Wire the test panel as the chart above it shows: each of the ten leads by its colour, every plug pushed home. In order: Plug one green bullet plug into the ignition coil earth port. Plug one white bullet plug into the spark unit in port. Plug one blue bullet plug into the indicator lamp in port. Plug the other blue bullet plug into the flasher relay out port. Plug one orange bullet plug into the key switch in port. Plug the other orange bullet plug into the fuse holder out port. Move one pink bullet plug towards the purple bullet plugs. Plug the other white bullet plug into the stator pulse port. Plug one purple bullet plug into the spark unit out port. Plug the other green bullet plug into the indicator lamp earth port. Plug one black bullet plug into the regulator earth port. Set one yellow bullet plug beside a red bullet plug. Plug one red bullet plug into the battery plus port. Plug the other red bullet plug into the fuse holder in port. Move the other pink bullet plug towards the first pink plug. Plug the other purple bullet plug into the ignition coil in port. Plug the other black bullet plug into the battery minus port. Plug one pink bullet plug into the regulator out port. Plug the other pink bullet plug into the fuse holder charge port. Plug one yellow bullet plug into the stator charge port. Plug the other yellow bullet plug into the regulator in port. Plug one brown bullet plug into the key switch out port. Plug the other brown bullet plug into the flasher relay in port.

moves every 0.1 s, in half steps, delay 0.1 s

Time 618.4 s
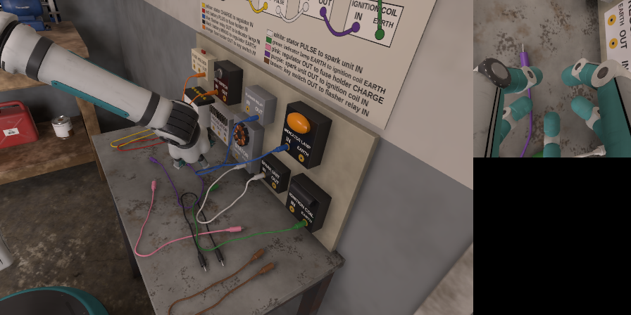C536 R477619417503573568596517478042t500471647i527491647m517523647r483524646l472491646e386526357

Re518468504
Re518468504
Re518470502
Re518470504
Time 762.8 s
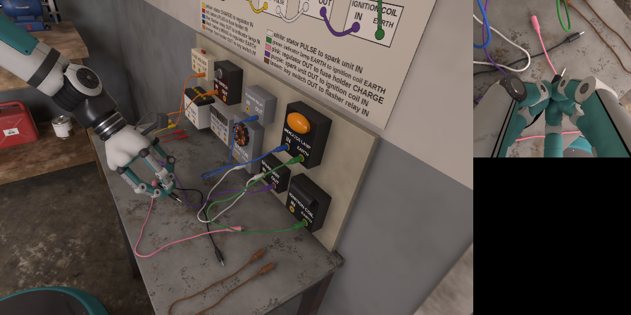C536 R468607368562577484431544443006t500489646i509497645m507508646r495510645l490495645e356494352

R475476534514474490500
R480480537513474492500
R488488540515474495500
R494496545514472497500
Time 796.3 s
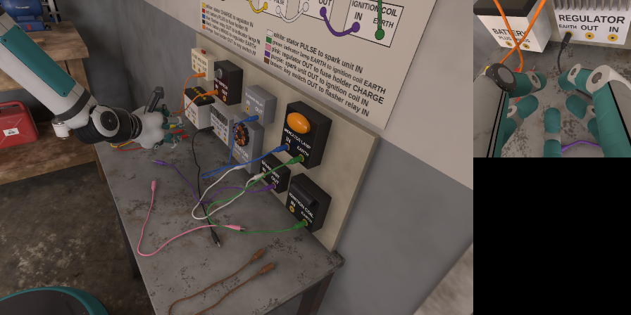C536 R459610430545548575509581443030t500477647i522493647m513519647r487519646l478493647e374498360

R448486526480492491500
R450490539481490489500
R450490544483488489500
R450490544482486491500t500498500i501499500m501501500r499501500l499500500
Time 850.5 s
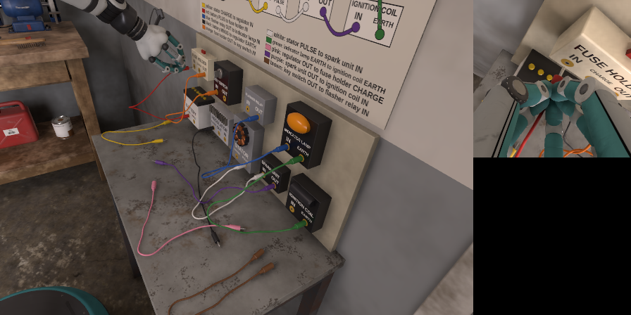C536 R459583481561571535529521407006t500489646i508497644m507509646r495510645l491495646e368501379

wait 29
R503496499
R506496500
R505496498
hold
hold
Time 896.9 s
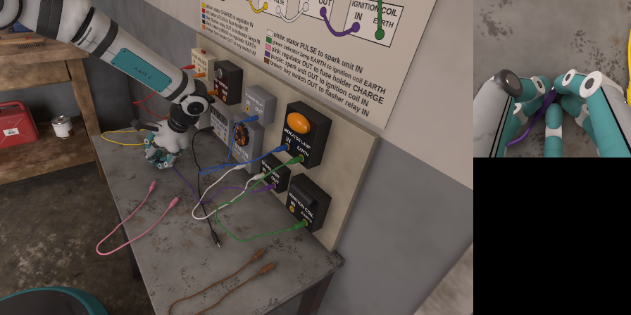C536 R448634427452587515554516582018t500484647i515495647m510514647r491515646l484493646e404521379

Rt500504497i493502495m496494495r503493496l506504496
Rt500506496i490503493m494492493r506489494l511506494
hold
Rt500504498m496495497
hold
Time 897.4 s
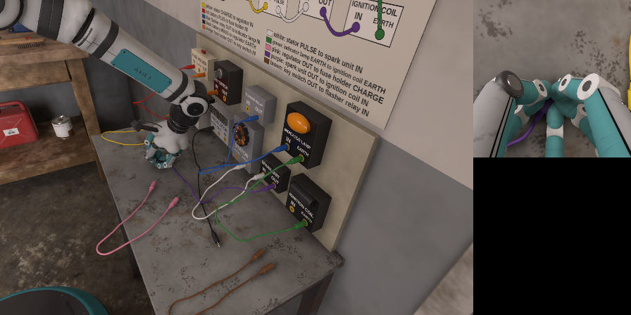C536 R448635427452586515554516582009t500488644i509497643m506509642r494514645l488492644e404521379

R499496497i495502497m497496498
R499494497
R499492497t500501500i498501499m499499500r500494498l503505498
R503488499501504498500t500502499i496502498m498497498r502492496l506506496
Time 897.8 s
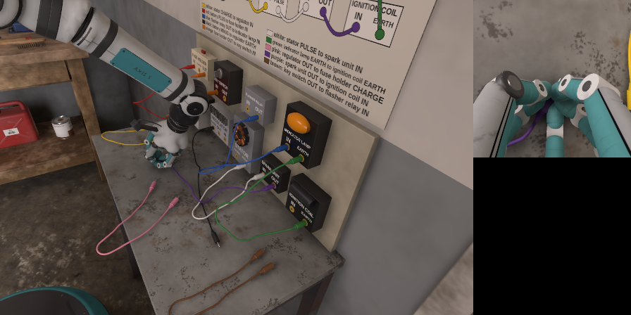C536 R448634427452586515554516582009t500488644i509497643m506509643r494514645l488492644e404521379

R505486498501510498500t500503498i495502497m497496497r502491495l507506496
R508490496500518500500t500504498i494502497m497495497r503490495l508506496
R510494495502524501500m497495497
R509496499502528501500
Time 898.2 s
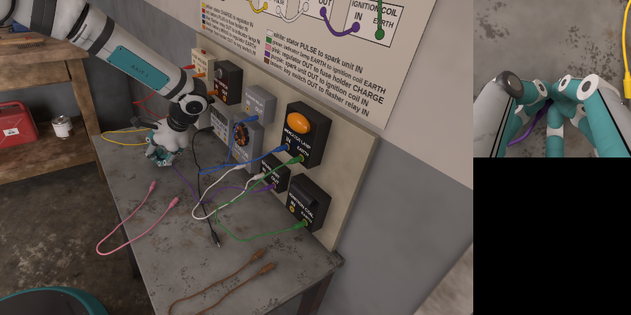C536 R449632427454587520562515577009t500488644i509497643m506508643r494514645l488492645e403519377

R507496498500530500500l507506495
R506496500500530500500
R506496500502530501500
R506496500502532501500
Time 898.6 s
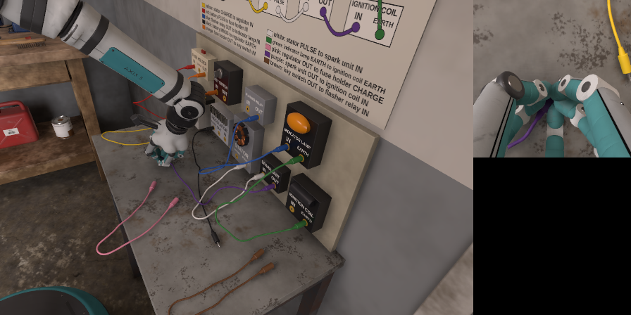C536 R451632428460586530578515561009t500488644i509497643m506508643r495514645l488492645e402517375

R506496500502532501500
R506494500500530500500
R506496500500530500500
R506498500502530501500
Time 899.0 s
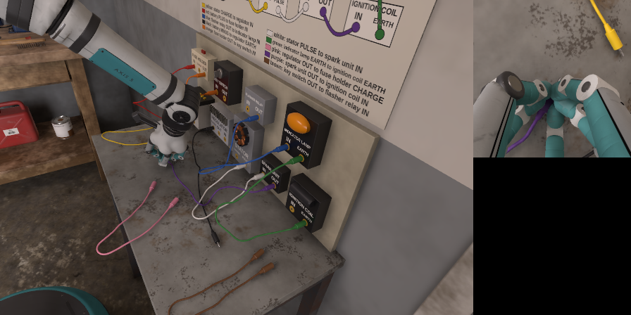C536 R453631428467586539590516541009t500488644i509497643m506508643r495514645l488492645e400514372

R506498500502530501500
R506500500502532501500
R506502500502532501500
R504502499502530501500
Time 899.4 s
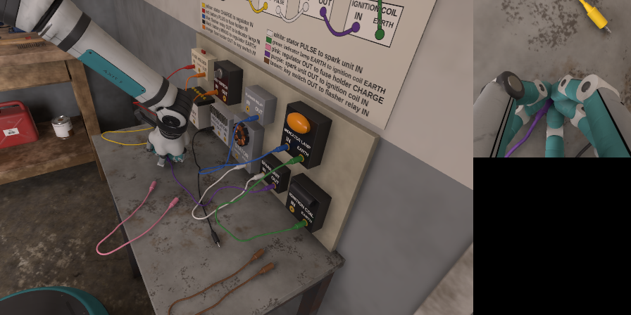C536 R455631429477585547597516518009t500488644i509497643m506508643r495514645l488492645e398512370

R504502499503530499500
R506500500503530499500
R508500501502530501500
R506506500502526501500
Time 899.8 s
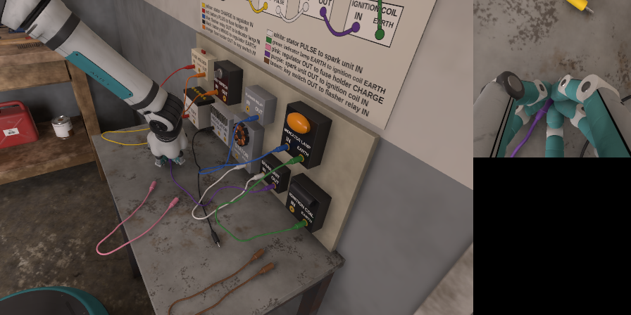C536 R457632429488585552599516496009t500488644i509497643m506508643r495514645l488492645e395510368

R504508501502520501500
R502510501500512500500
R501508498501506498500
R499504497501504498500
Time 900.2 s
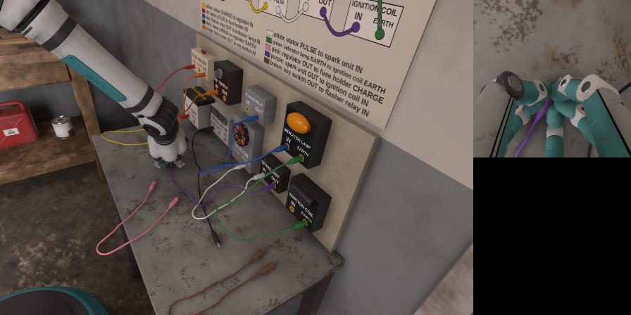C536 R458634430495584554597517483009t500488644i509497643m506508643r495514645l488492645e395509368

hold
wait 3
Rt500502498i496502497m498497498r502492496l506505496
R498494499t500499500i501500500m501501501r499496499l501504499
R498492499t500492502i510497502m506508503r494503501l493501501
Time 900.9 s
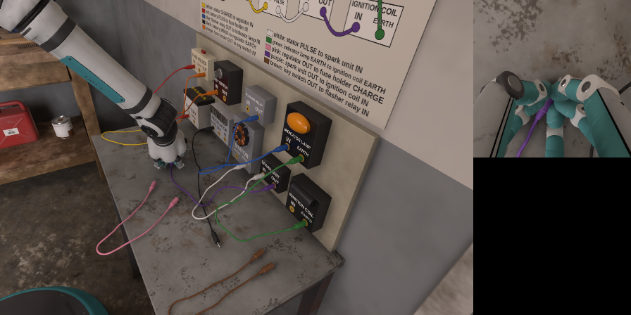C536 R458635430496584554597516482009t500488644i509497643m506509643r494514645l488492645e394509368

R499492497t500494503i508498503m505506504r495502502l495502502
R501488498t500492502i509497502m505508502r493504501l492501501
R500484500t500495501i506498502m504505501r493503501l493501501
R499488497504496501500t500496500r494503500l494500500
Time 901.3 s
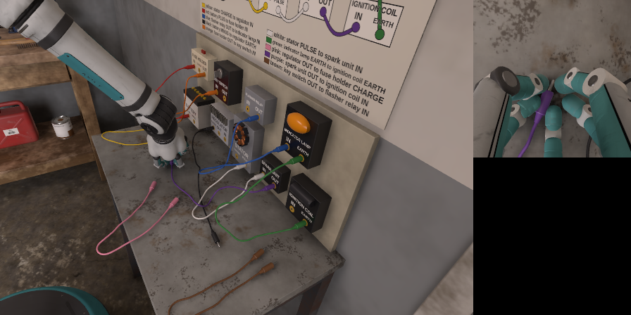C536 R458633430496584554597516482025t500480647i519494646m512516646r488518647l480493647e393509368

R500492494506492502500r498501500l498500500
R502492490509490503500i501500500r501500500l501499500
R502492488512486502500
R503492486512484502500
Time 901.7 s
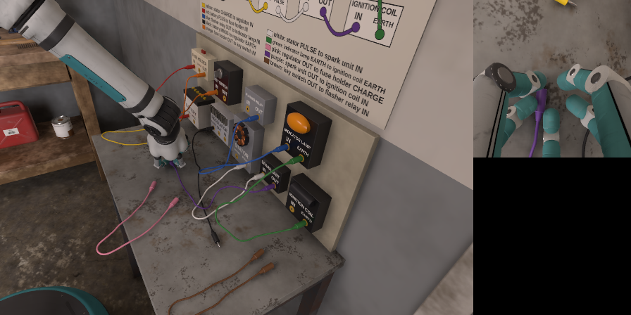C536 R458631429491581558598519489031t500477647i521493647m514518647r485519647l477493647e394509367

R503492486512486502500
R502492488512488502500
R503492491512488502500
R503494492508490503500
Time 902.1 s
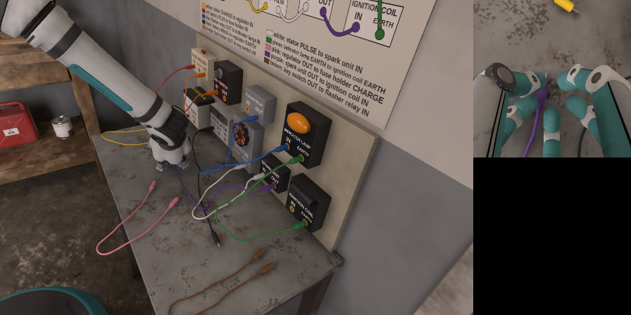C536 R459629426484575564598520501031t500477647i521493647m514519647r486519647l478493647e398511365

R500496494506494502500
hold
hold
hold
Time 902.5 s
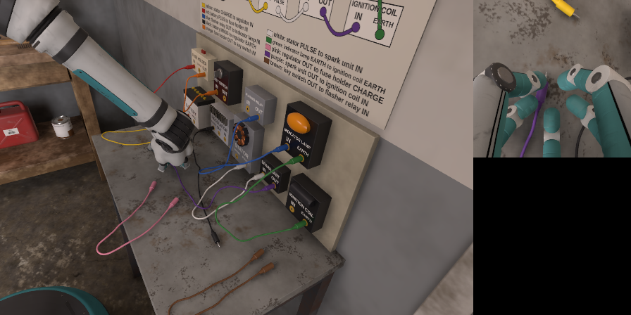C536 R459628425481573566598521505031t500477647i521493647m514519647r486519647l478493647e400512364

hold
R499498497500498500500t500502500i499501500m499499500r501499500l502501500
R501502498500492500500t500503499i496501498m498497498r503497498l504501498
R501504498500488500500t500506497i491503496m495493496r506493496l508503496
R501506498500486500500t500501500i499500500m499500500r501500500l501500500
R501506498500484500500t500502499i498501499m498498499r501498499l502501499
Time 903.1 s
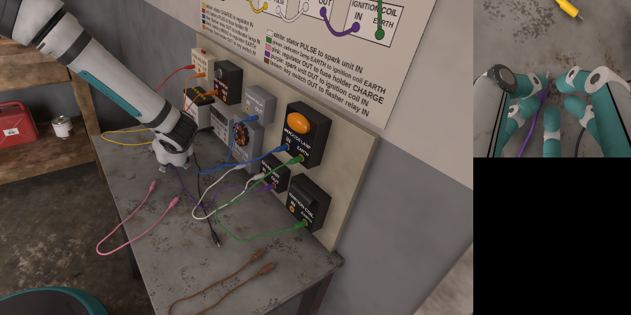C536 R459629425477573565597521510023t500480645i518494645m512516645r489516645l482494645e402514364

R501506498500484500500t500504499i495502498m497496498r503495498l505502498
R501506498500484500500t500498501i503499502m501502502r498502502l497499502
R501506498500484500500
R501508498500486500500
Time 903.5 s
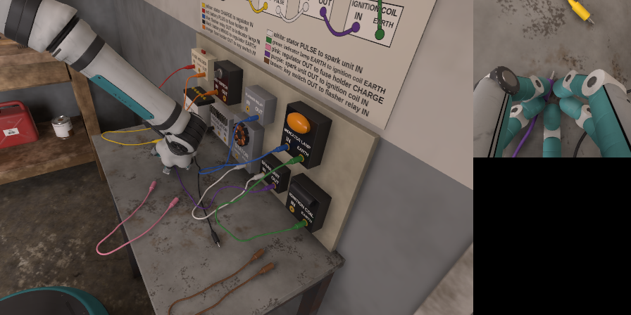C536 R460631425470573561595521522017t500483645i515495644m509513644r491513644l485495644e406517366

R500508500500492500500
R500506500
R498506499
R498506499
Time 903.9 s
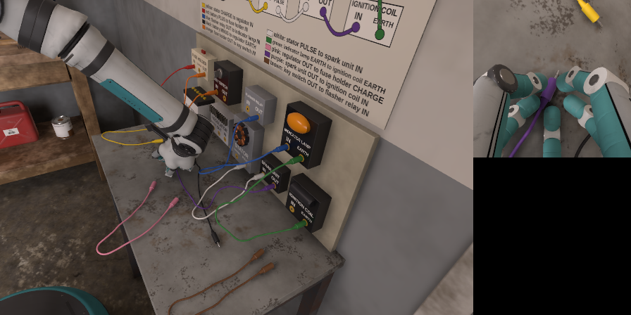C536 R460633425465573559593522528026t500479646i520494647m512517647r488517647l480493647e408520367

R496506499
R496508499
R496508501l498501501
R497508501r496501501l496501501
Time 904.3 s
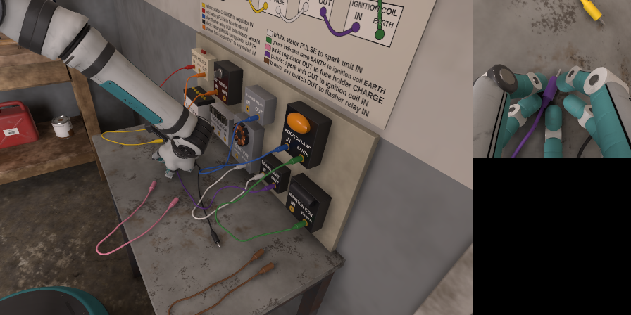C536 R460634425466573559594521528025t500479646i520494647m512517647r490516646l483493646e408520367

R497508503l495501502
R495508502r494502502l494502502
Rr493503503l493502503
Rr492503503l492502503
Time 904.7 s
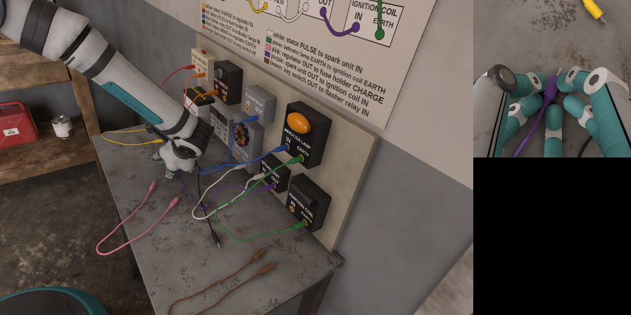C536 R460634425466573559594521528024t500479646i520494647m512517647r492515645l484492645e409520367

Rr491504504l491503504
Rl490503504
Rr490504504l489503504
Rr489505504l489503504
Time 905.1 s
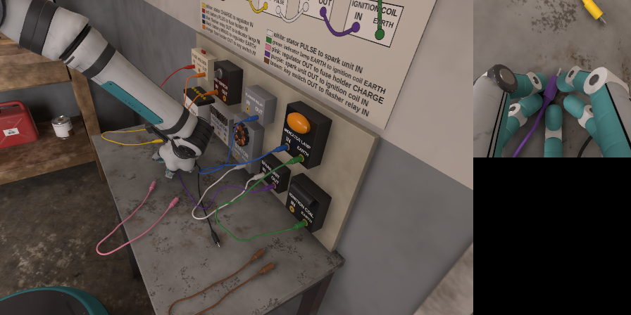C536 R460634425466573559594521528024t500479646i520494647m512517647r491515645l484493645e409520367

Rl488503504
Rr488505505l487503504
R496510501t500502500i497501500m499498500r494502503l495502503
R496512501t500505500i495502500m497496500r499498502l501502502
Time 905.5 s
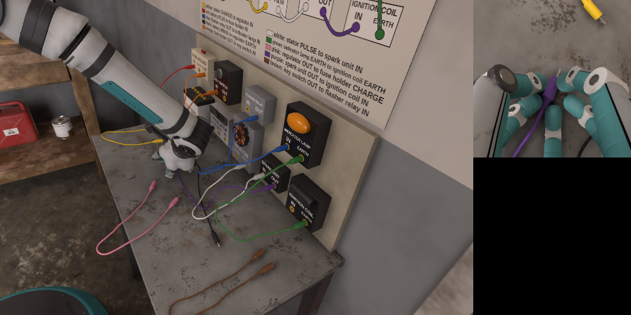C536 R460634425466573559594521528024t500479646i520494647m512517647r490516645l483493645e408520367

R496514501i494502499m497495499r500498501
Rt500505500i494502499m497495499r499497501l501503501
Rt500505500i495501500m497496500r496502502l496502502
Rt500505500m497497500
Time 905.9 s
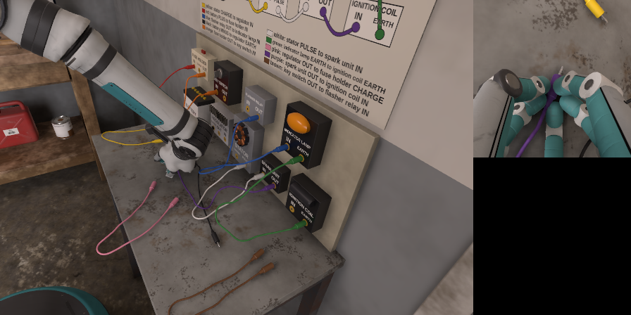C536 R460635425466573559594521528014t500484647i514496646m509513646r494512644l489493645e409521367

Rt500503498i496501498m497497498r498498500l501503500
Rt500506496i491503495m494492495r502493498l507505497
Rt500509495i488504493m492490493r504489496l510506495
Rr504490496
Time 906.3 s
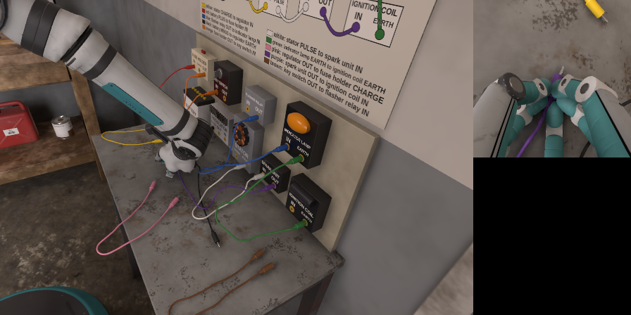C536 R460635425466573559594521528009t500487646i510496646m508510646r495511644l490494645e409521367

hold
hold
R496502501
R496500501
R496498501m493492494
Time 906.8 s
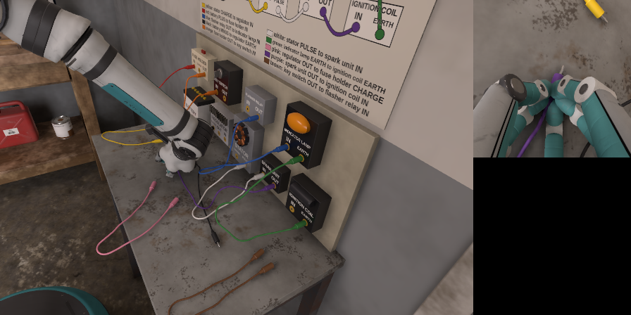C536 R460635425466573559594521528007t500488646i509496646m507508646r496511645l490494645e409521367

R496496501
R497494501r504490494l510506494
R498492499t500505497i494503496m495495496r502493496l506504496
R497490497
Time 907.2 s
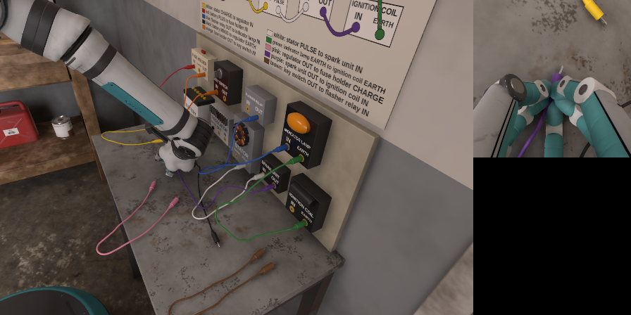C536 R460634425465573559593522528007t500488646i509497645m507508646r495511645l490495645e409520367

R498490495t500506497i493503496m495494496r503492496l508505496
R498498499t500507496i491503494m494492494r504491495l509505494
Rl509505494
Ri491503495l509505495
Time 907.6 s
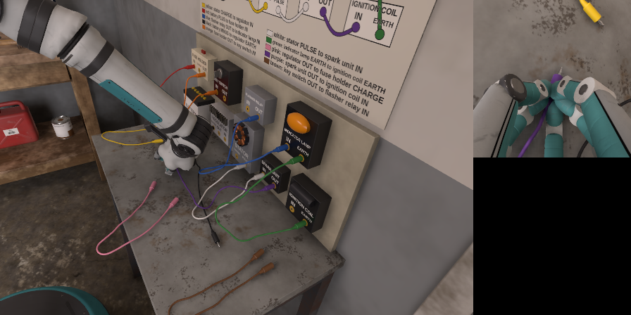C536 R459633425465573559593521528007t500488646i509497645m507509646r495511645l490495646e408520366

Ri492503495
Rm494493495
Rt500507496i491504494m494492494l509505494
hold
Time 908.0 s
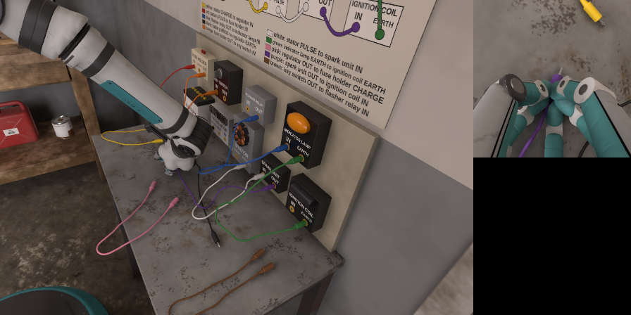C536 R459634425465573559593522528007t500488646i508497645m506508645r495511645l490495646e408520367

Rr504490494l510505494
hold
hold
hold
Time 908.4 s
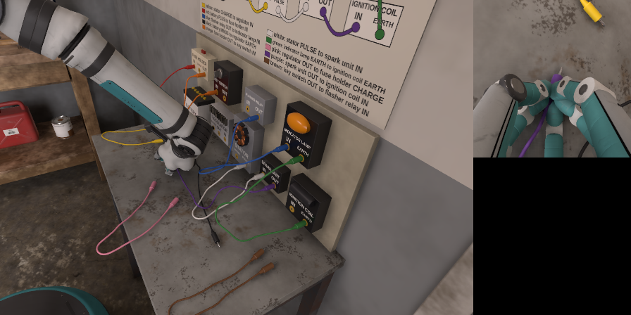C536 R459634425465573559593522528007t500488646i508497645m506508645r495511645l490495645e408520367

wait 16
R501496498
R501494498
R498490499
R496488499
R497488497
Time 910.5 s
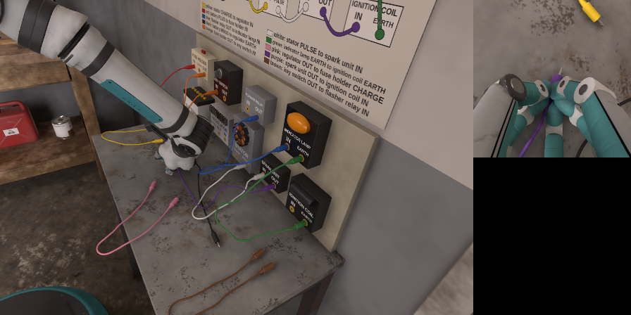C536 R459633425465573559593522528007t500488646i508497645m506508645r495511645l490495645e408519366

R496488494
R496488494
R496488494
hold
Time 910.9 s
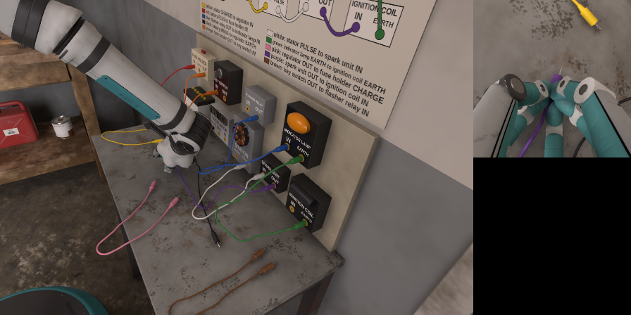C536 R459630424465573559594521528007t500488646i508497645m506508645r495511645l490495645e406518366

hold
hold
hold
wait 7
R498488493502506501500
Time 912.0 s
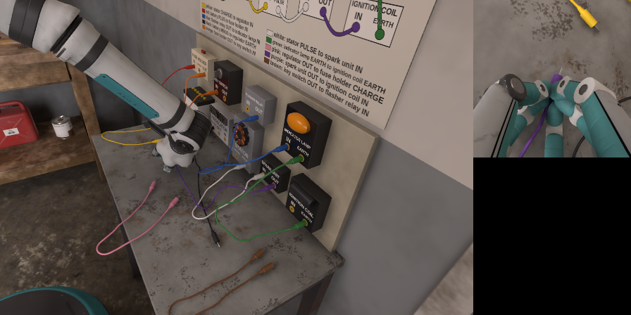C536 R459630424465573559593522528007t500488646i508497645m506508645r495511645l490495645e406517366

R498478487504512501500
R499464480506518502500
R499456478508524503500
R498452476509526503500
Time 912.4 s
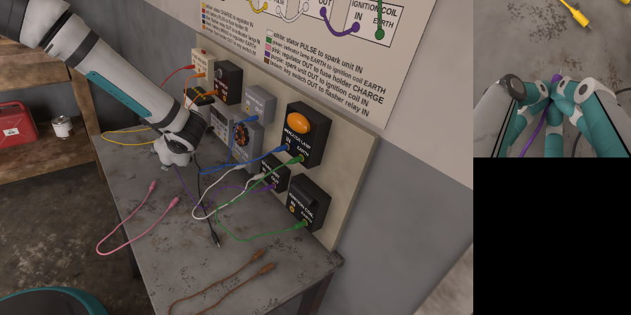C536 R459625421470571563595522521007t500488646i508497645m506508645r495511645l490495645e403514363

R497452473509526503500
R499452474510526502500
R499456474508526501500
R499468468506526502500
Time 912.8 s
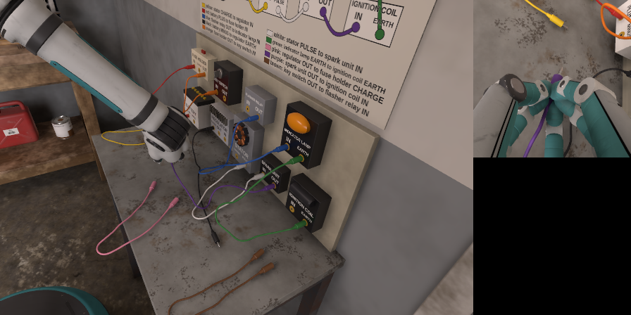C536 R459615416482566573597523503007t500488646i508497645m506508645r495511645l490495645e394507357

R500480464504526501500
R501486462503526499500
R501486462503528499500
R501488462503528499500
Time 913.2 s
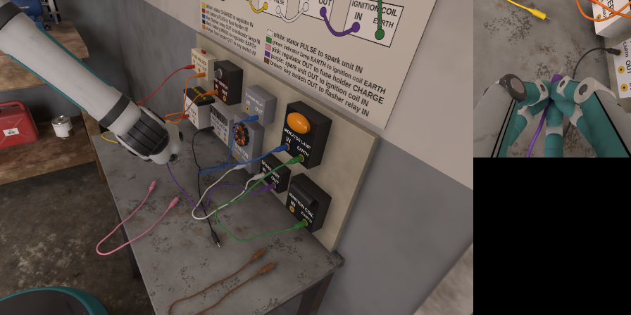C536 R460610409497563577596523484007t500488646i508497645m506508645r495511645l490495645e386502353

R500490464502528501500
R500488464502528501500
R502486465503526499500
R503484463503526499500
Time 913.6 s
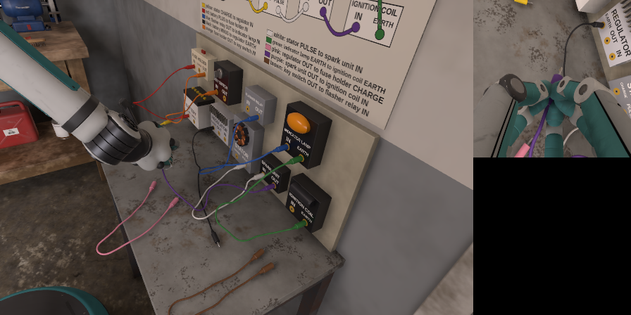C536 R461608401514562577590524464007t500488646i508497645m506508645r495511645l490495645e378499350

R501484462503528499500
R503484463503528499500
R502486465502528501500
R503488463502528501500
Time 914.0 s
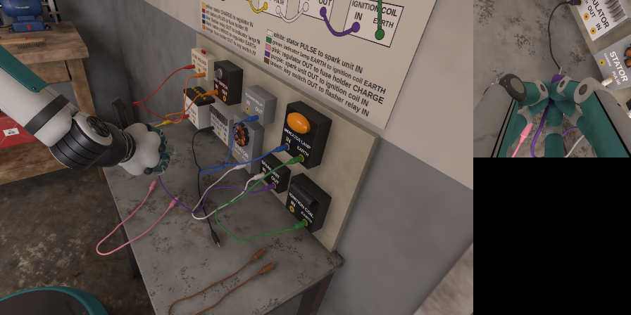C536 R462604393531560574581524447007t500488646i508497645m506508645r495511645l490495645e370496348

R503488463503528499500
R507494464503528499500
R510502465503526499500
R516508467504526499500
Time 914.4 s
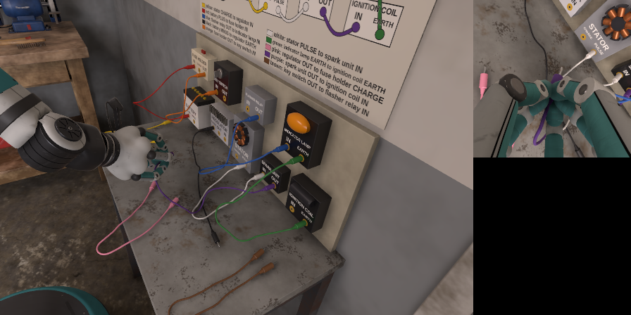C536 R463602385546558567568525431007t500488646i508497645m506508645r495511645l490495645e362494348

R518514468504528501500
R518516468504528501500
R516516467504528499500
R519516466504528499500
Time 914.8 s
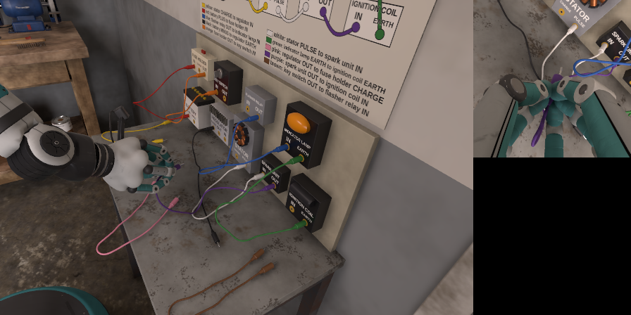C536 R467605377558557558553528420007t500488646i508497645m506508645r495511645l490495645e362494348

R519516466504528499500
R518516468504528499500
R521516471504528501500
R528516482504522501500
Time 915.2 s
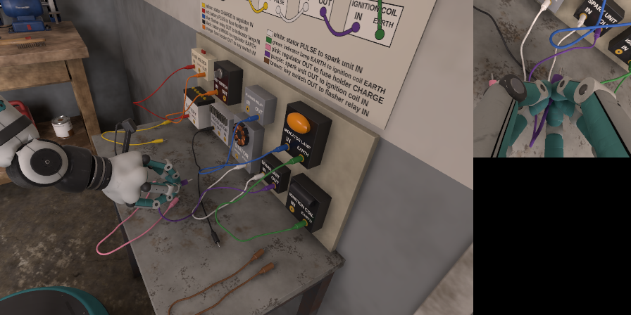C536 R472609370570555547535531412007t500488646i508497645m506508645r495511645l490495645e365495347

R534518495503516499500
R540518506503512499500
R545518512504510499500
R545520512504510499500
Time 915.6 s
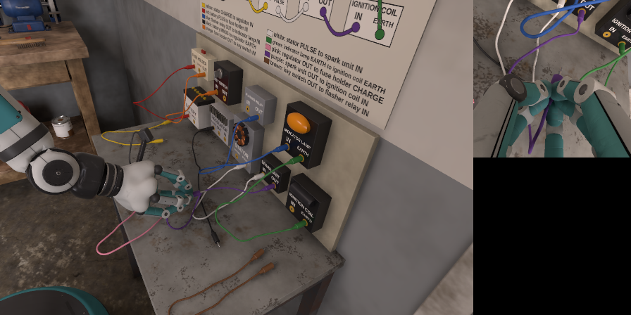C536 R479613368575554538523534409007t500488646i508497645m506508645r495511645l490495645e373497347

R545520512503508499500
R547516513503506499500
R548512513502506501500
R547508513502504501500
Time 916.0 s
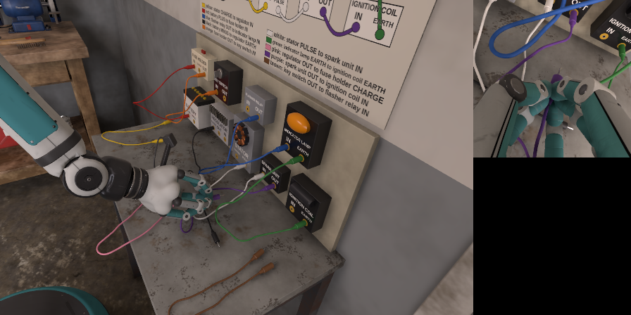C536 R490617371577553535517536408007t500488646i508497645m506508645r495511645l490495645e383501349

R547506511502504501500
R547506498502500501500
R546504489500496500500
R547502481501494498500
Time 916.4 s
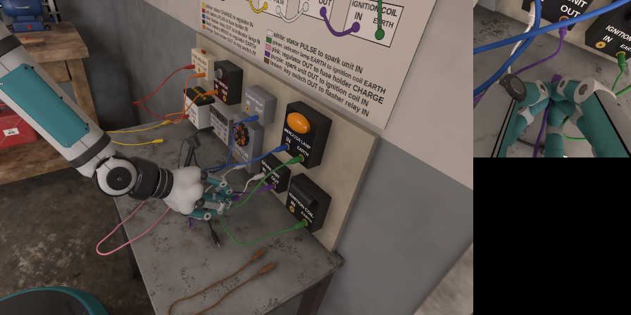C536 R501619372577553534515537408007t500488646i508497645m506508645r495511645l490495645e391505350

R548502479501492498500
R544504478500490500500
R542504477500490500500
R542506477501488498500
